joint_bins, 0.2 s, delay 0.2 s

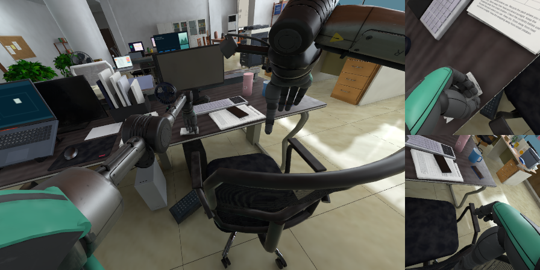R joints 110 12 -74 94 -119 100 -105, 529 70 1023, 0 0 -100, 100 0 0, 96, tips 15 -12 123, 21 106 124, 4 106 125, -13 107 122, -28 104 102. L joints 87 22 0 14 2 -74 14, 678 453 771, -30 -21 -93, -77 -53 36, 7, tips 19 -44 122, 21 -66 125, 4 -66 125, -13 -67 122, -28 -74 109. Torso joints 165. Camera 180 48 1220, 65 47 -60, 50 -86 -12

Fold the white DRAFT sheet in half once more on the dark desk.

128 128 128 128 128 128 128 255 128 128 128 128 128 128 128 128 128 128 128 128 128 128 128 127 128 128 129 128 127 128 49 128 131 128 128 128 128 128 128 128 128 128 128 128 128 128 128
